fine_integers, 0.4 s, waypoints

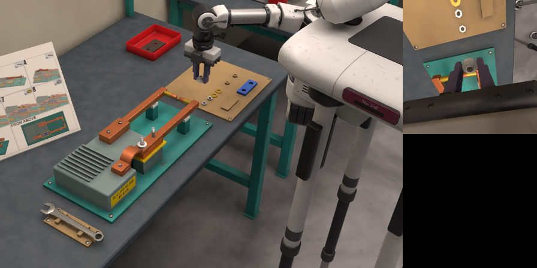R 650 -6 1004, 0 0 -100, -98 -18 0, 27. Base. Camera -383 1175 2044, 51 -59 -63, -73 -68 5
64984,-636,100447,-24115,20123,-28,2685,0,0,0

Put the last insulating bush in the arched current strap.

60915,15804,100422,-24098,20093,38,0,8,-2,0
